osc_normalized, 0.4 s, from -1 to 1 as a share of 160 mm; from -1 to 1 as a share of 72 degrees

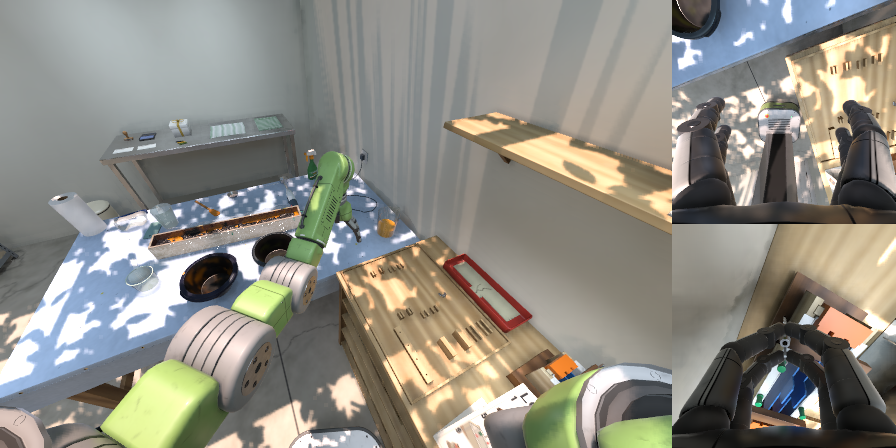R 58 -798 158, 0 0 -100, -75 66 0, 0, tips 18 -5 147, 18 7 147, -18 8 146, -18 -6 146. L 635 -38 293, 0 0 -100, 0 -100 0, 126, tips 18 74 147, 18 -74 147, -18 -74 147, -18 74 147. Base. Camera 116 -9 837, 73 -4 -68, -6 -100 0

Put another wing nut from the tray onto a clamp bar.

[0.000, 0.001, -0.017, 0.000, 0.000, 0.000, 0.99, 0.000, 0.000, 0.000, 0.000, 0.006, 0.006, 0.000, 0.000, 0.000, 0.000, 0.000, 0.000, 0.000, 0.000, 0.000, 0.000, 0.000, 0.000, -1.00, 0.000, 0.000, 0.000, 0.000, 0.000, 0.000, 0.000, 0.000, 0.000, 0.000, 0.000, 0.000, 0.000, 0.000, 0.000]
